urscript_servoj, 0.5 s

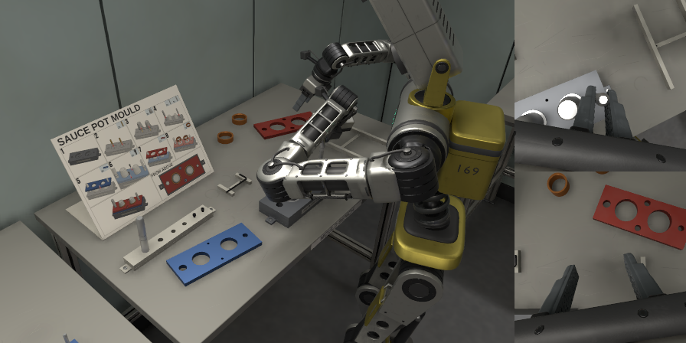R joints 62 74 -58 131 -118 88 66, 419 -302 185, 46 -10 -88, -22 -98 0, 60. L joints 70 2 -78 118 -127 91 51, 306 -136 173, 28 -41 -87, -83 -56 0, 13. Torso joints 469. Base. Camera 76 1055 944, 28 -75 -60, -94 -35 1
servoj([1.0825, 1.2852, -1.0073, 2.2865, -2.0612, 1.5294, 1.1506]) # right
rq_move(116) # right
servoj([1.2204, 0.0299, -1.3576, 2.0563, -2.2249, 1.5900, 0.8953]) # left
rq_move(224) # left
set_torso([0.469])
set_base([0.000, 0.000, 0.0000])

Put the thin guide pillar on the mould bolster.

servoj([1.0821, 1.2859, -1.0072, 2.2869, -2.0613, 1.5286, 1.1507]) # right
servoj([1.1726, 0.0562, -1.4206, 2.0503, -2.2812, 1.5218, 0.8573]) # left
rq_move(255) # left
set_base([0.000, 0.000, -0.0004])
